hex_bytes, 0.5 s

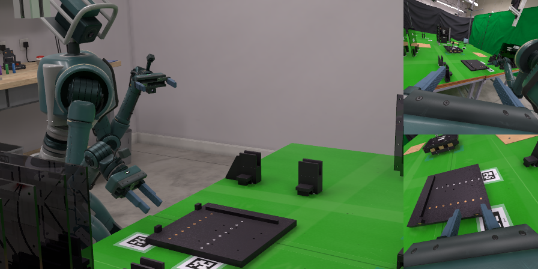R -155 588 1608, 71 57 -42, -52 1 -86, 46. L -171 389 2323, 40 7 -91, -92 2 -40, 110. Camera 1475, -1 24 97, 100 3 0

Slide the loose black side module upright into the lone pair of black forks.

7CA8388547C27F381794D800800800800800800000
